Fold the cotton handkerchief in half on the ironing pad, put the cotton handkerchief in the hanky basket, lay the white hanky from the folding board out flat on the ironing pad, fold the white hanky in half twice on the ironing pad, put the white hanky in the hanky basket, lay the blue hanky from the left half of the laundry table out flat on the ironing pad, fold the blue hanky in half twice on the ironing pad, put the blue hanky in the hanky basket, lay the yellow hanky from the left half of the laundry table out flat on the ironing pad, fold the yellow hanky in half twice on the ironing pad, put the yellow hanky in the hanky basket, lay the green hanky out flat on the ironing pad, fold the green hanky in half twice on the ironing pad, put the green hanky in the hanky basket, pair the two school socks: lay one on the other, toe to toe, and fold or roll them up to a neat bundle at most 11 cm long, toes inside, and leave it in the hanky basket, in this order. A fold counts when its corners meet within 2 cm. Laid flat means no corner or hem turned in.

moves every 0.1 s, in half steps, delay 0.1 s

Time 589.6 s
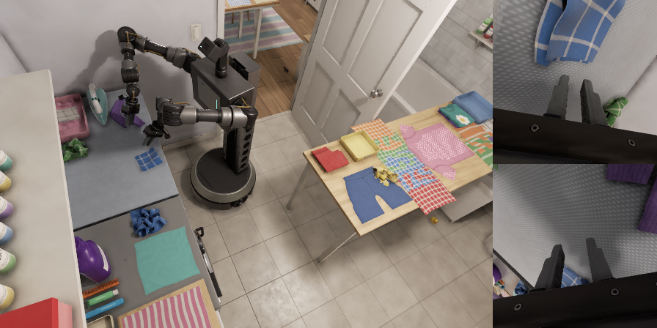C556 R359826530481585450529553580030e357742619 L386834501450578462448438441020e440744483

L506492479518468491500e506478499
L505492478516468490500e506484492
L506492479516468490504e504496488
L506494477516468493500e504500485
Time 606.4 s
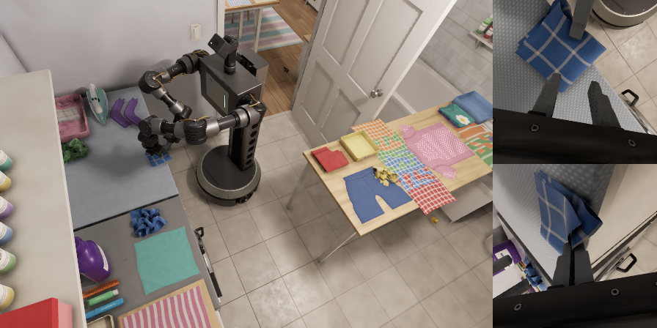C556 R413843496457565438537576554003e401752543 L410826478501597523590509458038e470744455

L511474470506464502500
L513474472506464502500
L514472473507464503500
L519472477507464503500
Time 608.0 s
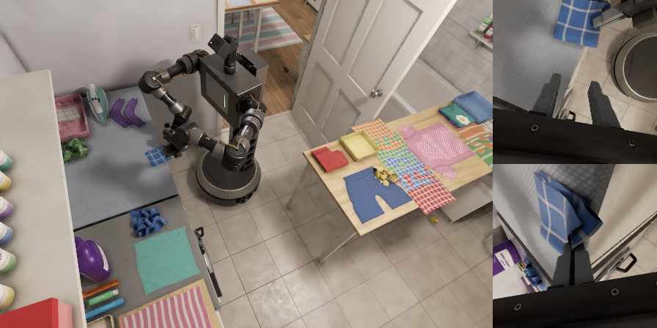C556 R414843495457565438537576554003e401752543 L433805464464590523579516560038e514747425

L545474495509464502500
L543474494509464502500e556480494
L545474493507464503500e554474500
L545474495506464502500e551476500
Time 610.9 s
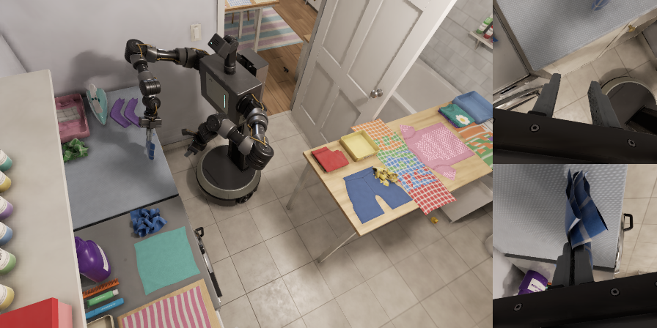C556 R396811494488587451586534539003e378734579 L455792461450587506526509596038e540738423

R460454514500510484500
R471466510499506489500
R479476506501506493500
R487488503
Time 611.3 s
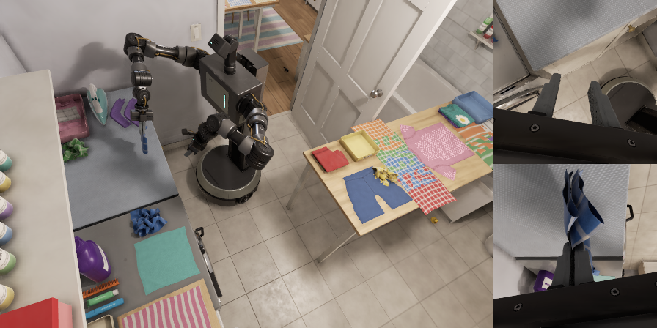C556 R388803497494587451591525533003e376731588 L455792461450587505526509596038e540738423

R497496500
hold
hold
hold
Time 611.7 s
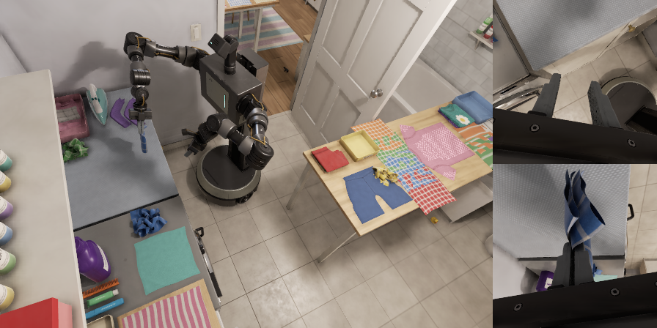C556 R388802497494587452591524532003e376730589 L455792461450587505526509596038e540738423

R500498500498500499500
hold
B503500502
B512500509
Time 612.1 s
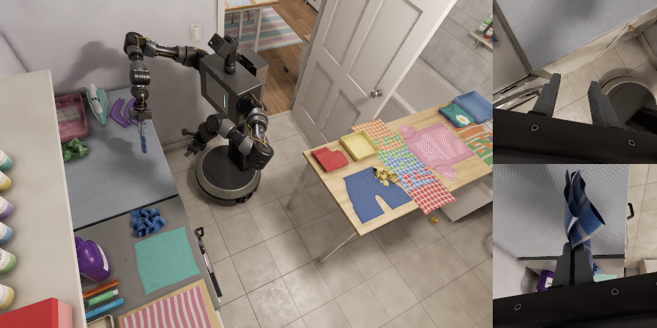C556 R388801496494587451592524532003e375730588 L455791461450587505526509596038e540738423

R498502499 B527500519
B541501528
B551502535
R495506490 L497506492 B557502539
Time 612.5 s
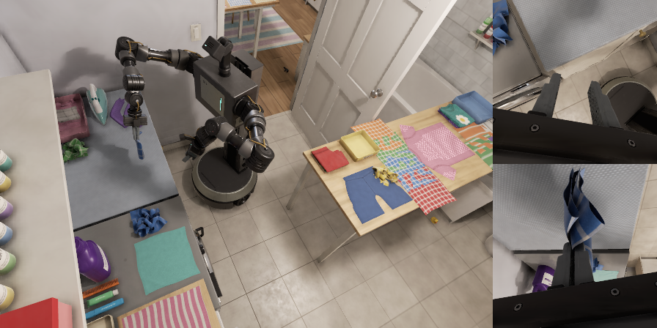C556 R383801481497587451589524538003e367730575 L453791449450587502520509598038e539738418

B559502539
B557502539
B549502534
B539501527
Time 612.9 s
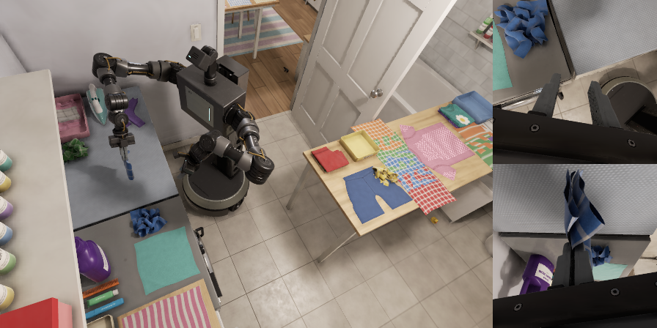C556 R376802448503587451584524548003e350730541 L450792425450587496508509599038e540738406

B527501518
R502496509 L501496507 B512500508
hold
hold
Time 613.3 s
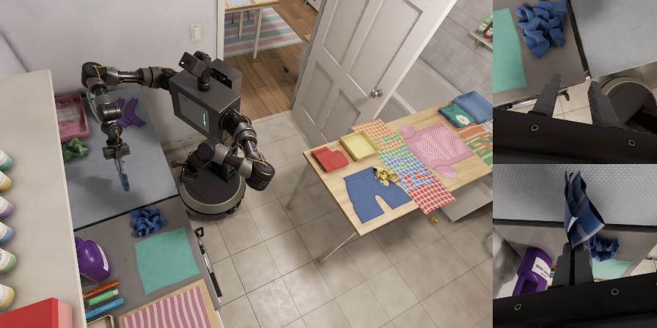C556 R375802436506587452582524552003e343730523 L449792416450587494504509600038e540738400

hold
L499502496
hold
hold
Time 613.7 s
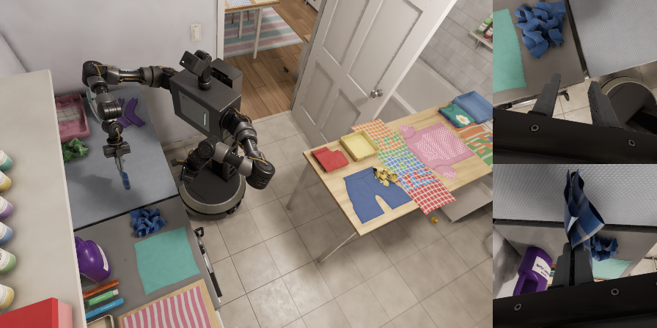C556 R375802437505587451582524552003e343730524 L449792417450587494504509600038e540738400

hold
hold
hold
hold
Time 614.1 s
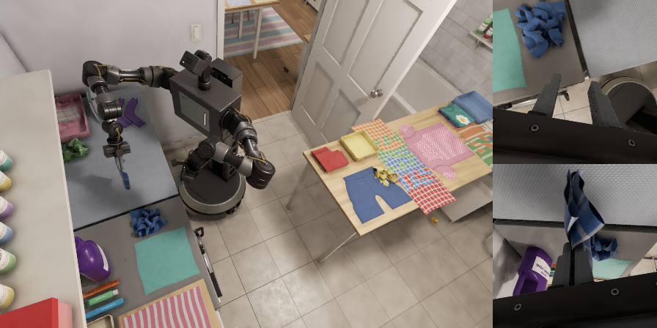C556 R375802437505587451582524552003e343730524 L449792417450587494504509600038e540738400

E487499
E460495
E426491
E395487
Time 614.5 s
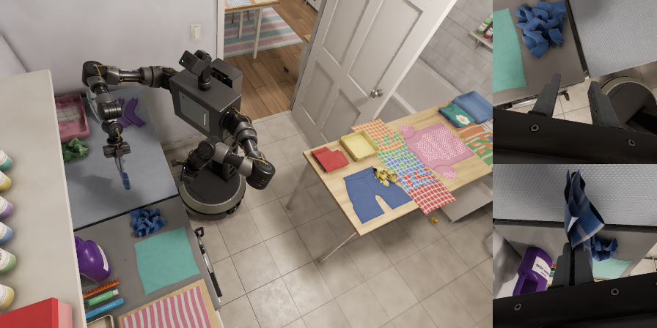C556 R375802437505587451582524552003e343730524 L449792417450587494504509600038e540738400

E377485
E373484
E386486
E414489
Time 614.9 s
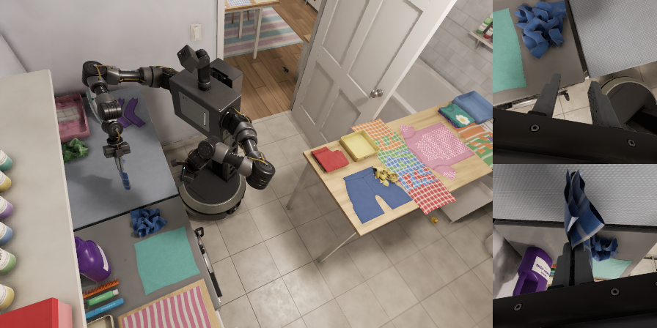C556 R375802437505587451582524552003e343730524 L449792417450587494504509600038e540738400

hold
hold
hold
hold
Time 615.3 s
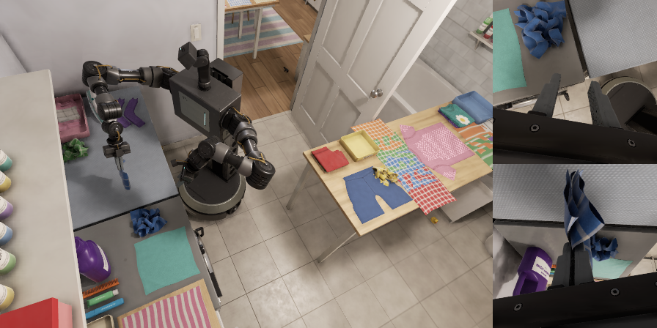C556 R375802437505587451582524552003e343730524 L449792417450587494504509600038e540738400

hold
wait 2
R483500515500506500500
R462500531500512500500
R438498549500518500500
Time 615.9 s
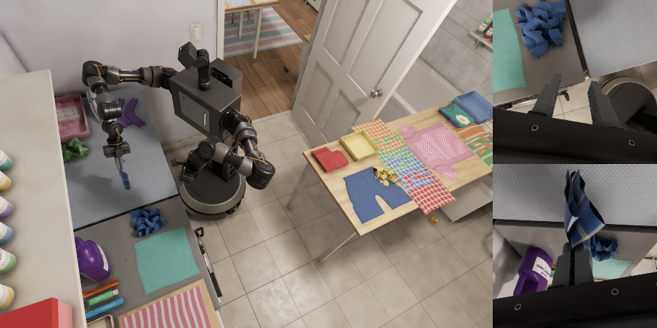C556 R374802438505587451583524551003e342731525 L449792417450587494504509600038e540738400

R425498561500522500500
R419498566500524500500e470498572
R417500568502526500500
R419498566502526500500
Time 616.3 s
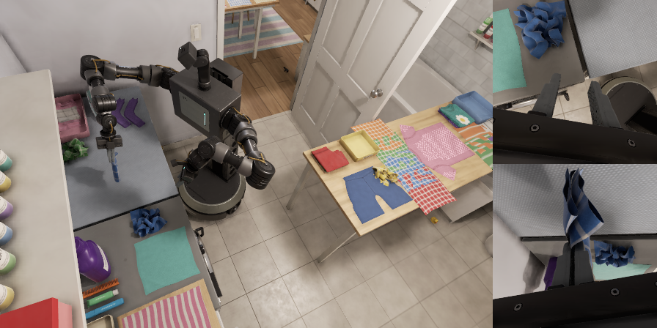C556 R358802451496587451590524536003e335731542 L449792417450587494504509600038e540738400

R421498564502526502500
R419500566500526502500
R421500564500524500500e485504569
R421498564500524500500
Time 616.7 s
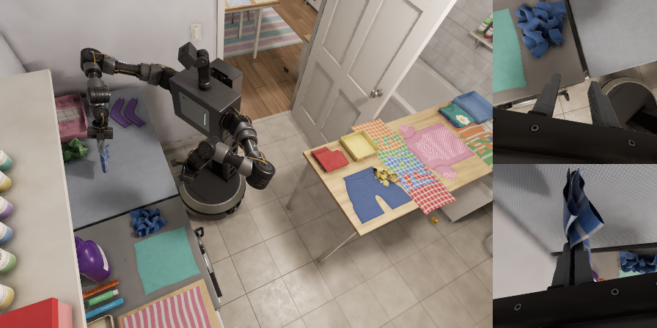C556 R343801463488587453595525521003e331733553 L449792417450587494504509600038e540738400

R419496566502526502500
R419498568502526502500
R419498568500526500500
R419500566500526500500
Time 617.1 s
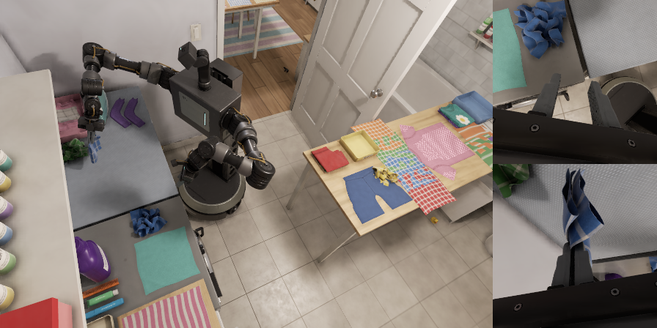C556 R325801479479587456597525502003e328736570 L449792417450587494504509600038e540738400

R421500566500526502500e498512554
R421500568502526502500e500508552
R423498568502526502500e502508550
R424500570500526500500
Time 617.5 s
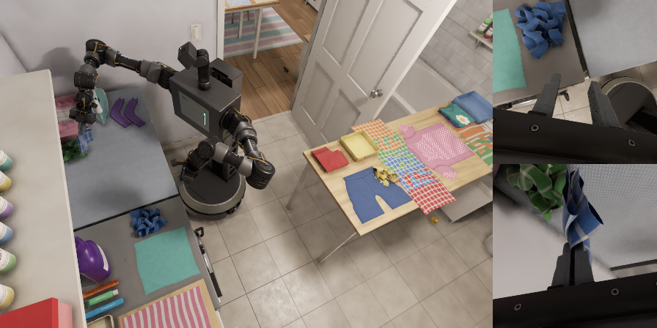C556 R308801493471587461596525485003e328738581 L449792417450587494504509600038e540738400

R426500573500526500500
R428502577500528502500
R432504581502528502500
R436504583502530502500
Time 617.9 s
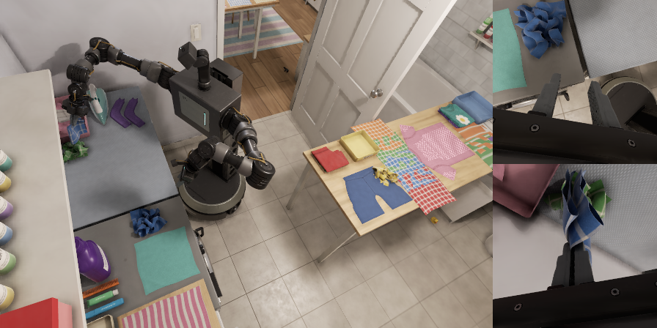C556 R295801506465587466592525469003e329742589 L449792417450587494504509600038e540738400

R438504584500530502500e507514541
R438504584500530502500e509512541
R439506586502528500500
R439506588502530500500
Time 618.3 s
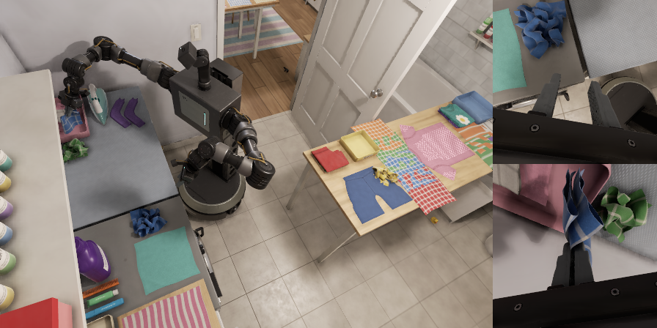C556 R280802526457587476582526449003e331746599 L449792417450587494504509600038e540738400

R441506584500530502500
R441506586500530502500
R441508588502528502500
R441508586502528502500
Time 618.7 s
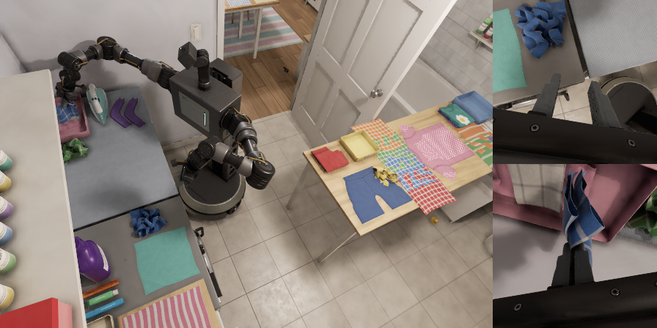C556 R268804544453587485569526433003e332750605 L449792417450587494504509600038e540738400

R441510584500530502500
R441516584500530502500e503506510
R444524580502528502500e502502504
R448526572502524502500
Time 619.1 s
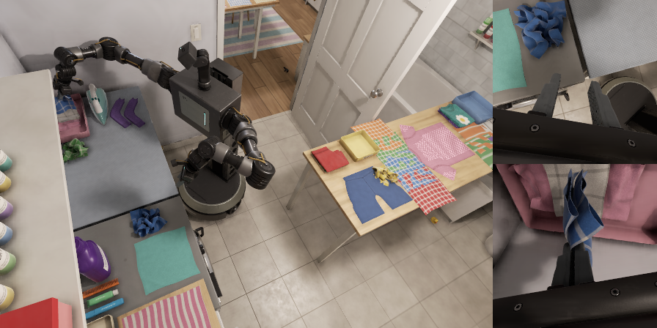C556 R258806560451587494556526422003e332752607 L449792417450587494504509600038e540738400

R453526565500522502500
R464520547500518502500
R475514532500512500500
R489504515
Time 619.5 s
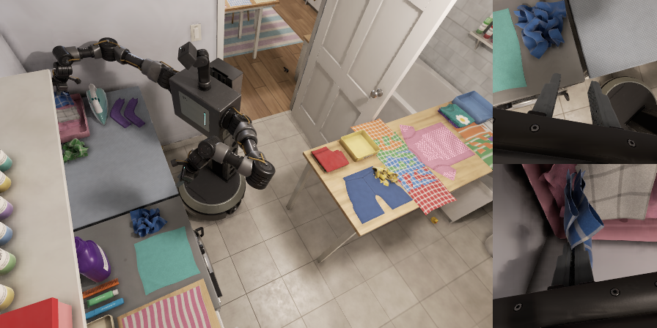C556 R248812574450587503542527413003e332753606 L449792417450587494504509600038e540738400

hold
R500498500500502502500
hold
hold
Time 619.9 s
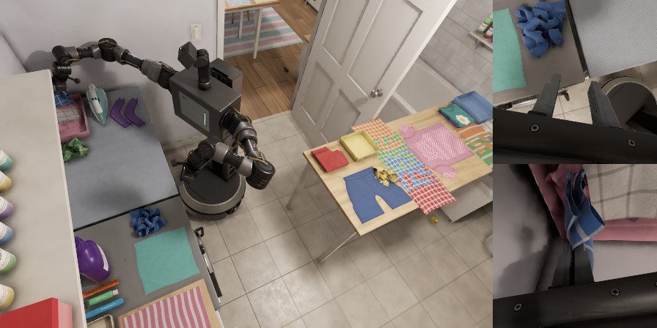C556 R247812575450586504540527413003e332753606 L449792417450587494504509600038e540738400

hold
hold
hold
hold
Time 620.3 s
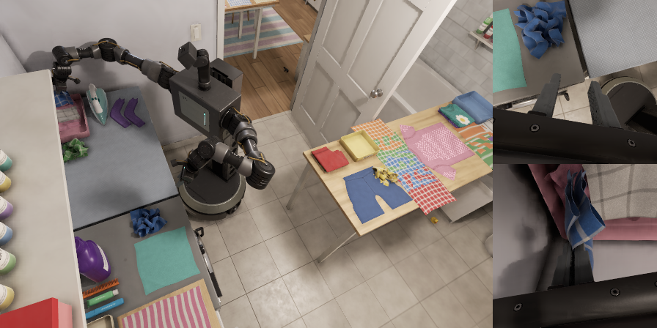C556 R247812575450586504540527413003e332753606 L449792417450587494504509600038e540738400

hold
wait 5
R500500498
R503504492
R507508484
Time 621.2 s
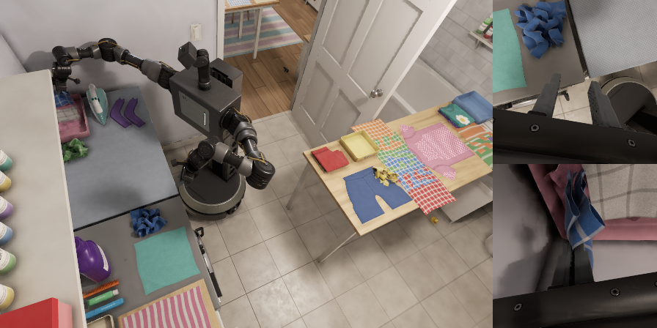C556 R247812575450586504540527413003e332753606 L449792417450587494504509600038e540738400

R510514477502498500500
R512518471502498498500
R515518467504498498500
R515516465506496496500
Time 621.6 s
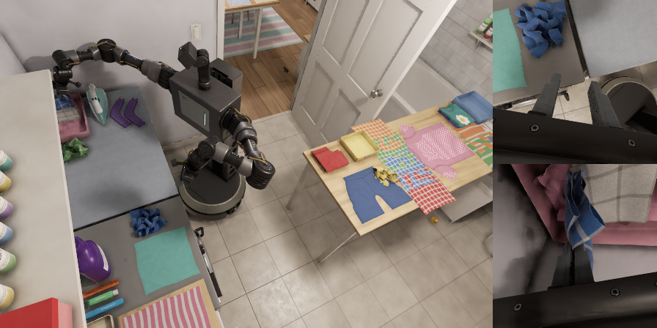C556 R249816570450587504541528413003e331753604 L449792417450587494504509600038e540738400

R515514465508494497500
R517514467508496497500
R517516467508496497500
R516518469508494497500
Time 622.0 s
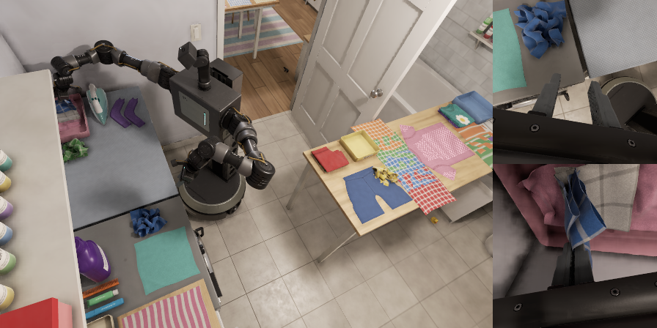C556 R252819563452587508544532416003e329753599 L449792417450587494504509600038e540738400

R514518471508494497500
R512518475506496496500
R509512481504498496500
R507508488504498498500e497492484
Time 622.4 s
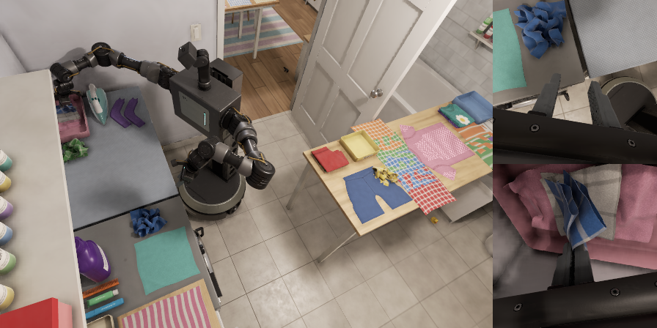C556 R255822557454588511548535420003e328752593 L449792417450587494504509600038e540738400

R504504494
hold
hold
hold
hold
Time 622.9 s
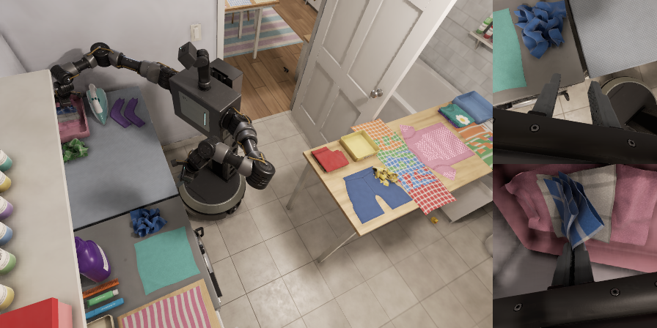C556 R255823556454588512549536421003e327751591 L449792417450587494504509600038e540738400

R502504494502500500500
R505512488504498498500
R509518481506496498500
R512524477506496496500
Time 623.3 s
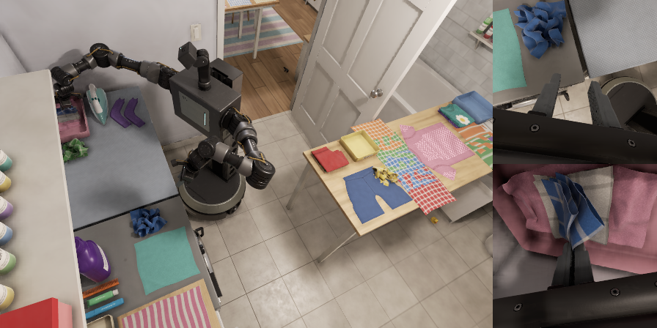C556 R256825554454588513550537422003e327751590 L449792417450587494504509600038e540738400

R512524475506496496500
R512526477506496496500
R512524475508494497500
R512526475510494497500
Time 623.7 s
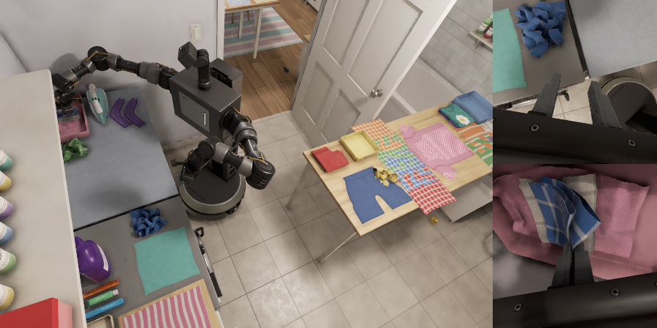C556 R258830549456588516553540425003e326752584 L449792417450587494504509600038e540738400

R512524475512494495500
R512526477512494495500
R512524479512492495500
R509522483512492495500
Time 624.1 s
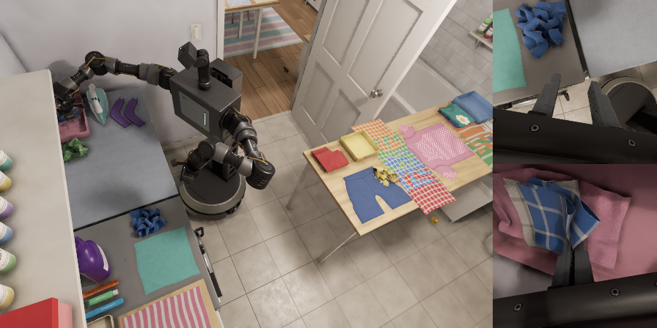C556 R261836544458588521558544431003e324754575 L449792417450587494504509600038e540738400

R507516486510492495500
R505512492508494497500
R502506496
R502502498502500500500
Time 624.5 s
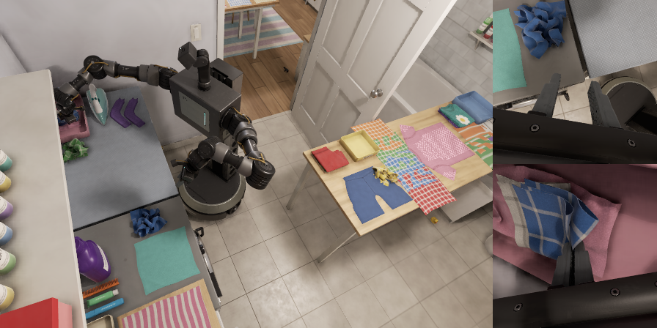C556 R262839542460588525562547437003e324755568 L449792417450587494504509600038e540738400

hold
hold
hold
R500502498504498500500
R500506496508496501500
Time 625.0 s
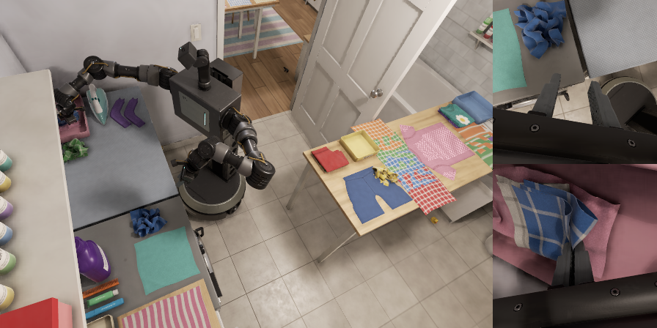C556 R262839542459588526562548438003e324756567 L449792417450587494504509600038e540738400

R502508494512494501500
R502508496512496501500
R502508496512496501500
R502506496510496499514
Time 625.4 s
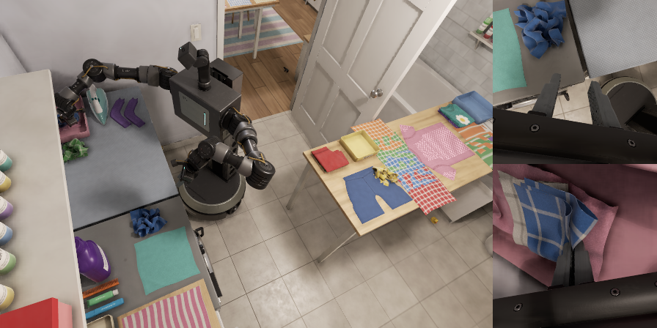C556 R262841541458585532564553444003e324757562 L449792417450587494504509600038e540738400

R500502498508496499509
R496498502
R496498504500500500500
R498498504498500500519
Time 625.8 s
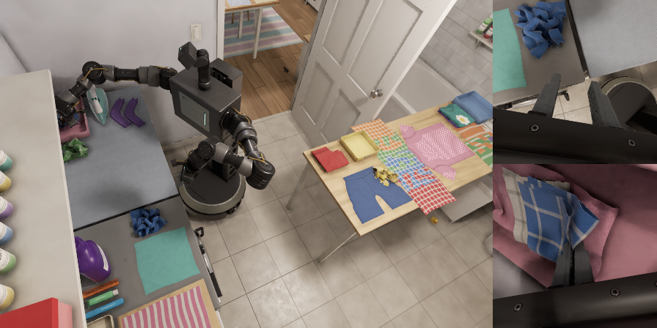C556 R262841540458584535565554447003e324757559 L449792417450587494504509600038e540738400

R500492502
R500484500
R507476492
R517470487e502476496
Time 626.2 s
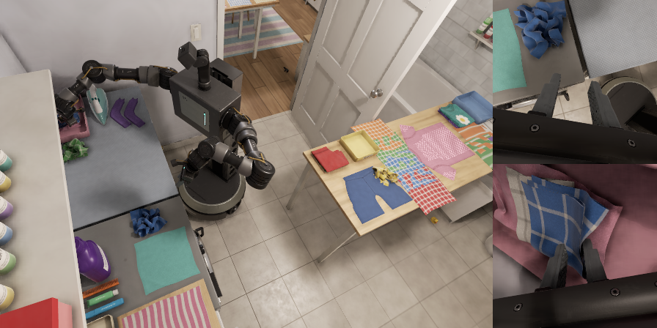C556 R262839541458584534565554447022e324756560 L449792417450587494504509600038e540738400

R523464482
R525460482
R521460486496502500500
R517462491492506499500
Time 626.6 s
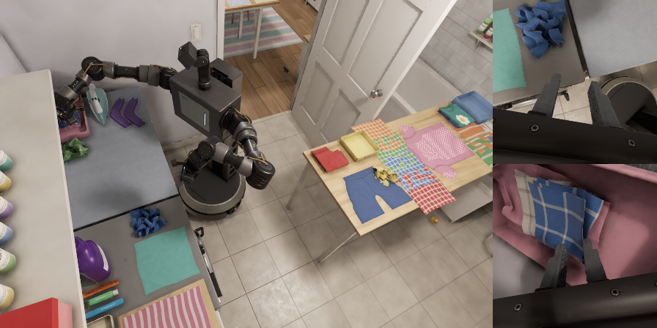C556 R266831537458584533565554447022e325751560 L449792417450587494504509600038e540738400

R520456496486508499500
R530450498484506497500e507456539
R544452505488504497500e511448541
R555460514492504497500e513448541
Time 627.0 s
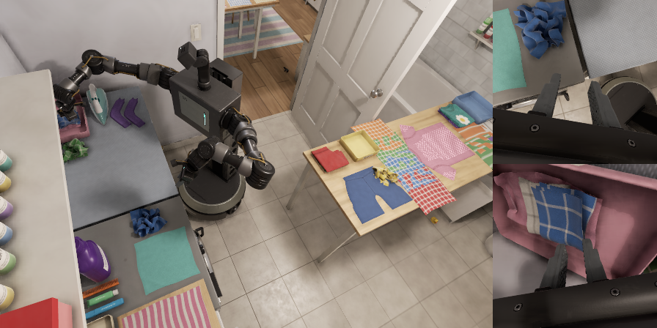C556 R271822536460587527563548439022e326745566 L449792417450587494504509600038e540738400

R559466516494502496500e515452543
R559468518494502496500e517452543
R555470516494502496500e515460537
R549474516494502496500e516464531
